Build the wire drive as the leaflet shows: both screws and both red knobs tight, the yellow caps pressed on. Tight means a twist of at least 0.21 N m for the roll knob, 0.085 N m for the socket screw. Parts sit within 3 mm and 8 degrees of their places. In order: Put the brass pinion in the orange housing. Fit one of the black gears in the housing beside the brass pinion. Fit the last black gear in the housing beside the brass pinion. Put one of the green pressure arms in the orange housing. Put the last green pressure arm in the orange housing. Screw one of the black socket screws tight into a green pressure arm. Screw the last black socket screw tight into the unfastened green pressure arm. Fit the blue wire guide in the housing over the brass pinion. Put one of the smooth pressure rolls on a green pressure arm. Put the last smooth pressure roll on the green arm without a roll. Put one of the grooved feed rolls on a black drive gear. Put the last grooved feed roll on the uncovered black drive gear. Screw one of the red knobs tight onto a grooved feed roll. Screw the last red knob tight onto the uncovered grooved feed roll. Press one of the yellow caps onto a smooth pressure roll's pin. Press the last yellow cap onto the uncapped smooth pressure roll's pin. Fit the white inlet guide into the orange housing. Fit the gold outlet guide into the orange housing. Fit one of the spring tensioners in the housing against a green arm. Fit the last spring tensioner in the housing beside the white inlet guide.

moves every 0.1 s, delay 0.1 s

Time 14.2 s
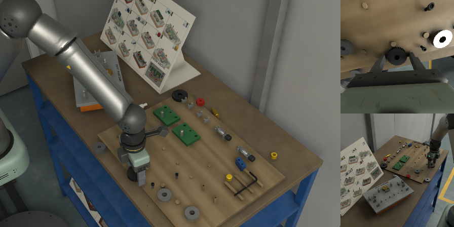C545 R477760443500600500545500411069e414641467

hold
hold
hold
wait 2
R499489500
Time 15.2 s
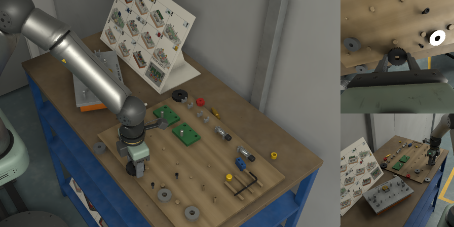C545 R476753445500600500546500411051e409638468

R489486539500493500500
R487491545500493500500
R486492549500493501500
R486491549500493501500
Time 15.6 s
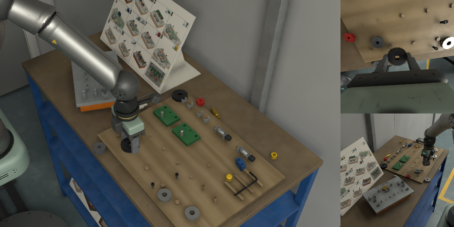C545 R470745465500600500556500417051e398632475

R486490549500492500500
R485488550501492500500
R486487549500492500500
R486487549500492500500
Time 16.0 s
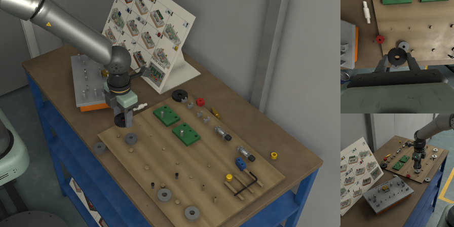C545 R464741486500600500565500424051e390629479

R486489549501493501500
R486492549501493500500
R486496550500492500500
R486498551500492500500
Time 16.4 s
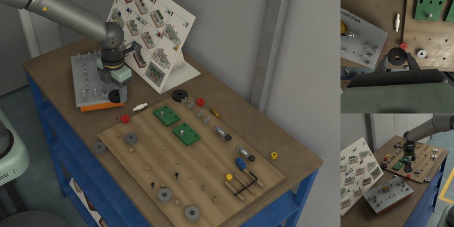C545 R457737508500600500574500432051e386628483

R486500551500492500500
R485500550500492500500
R486499550501492500500
R486499550501492501500
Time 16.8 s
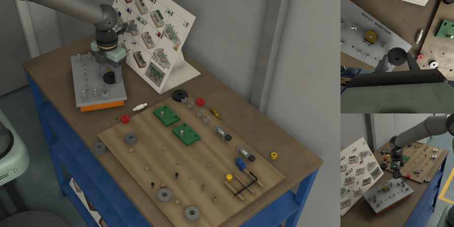C545 R451737530500600500581500442051e387630490

R486500550500492501500
R486501548500493500500
R487502544501493500500
R491506531501495500500
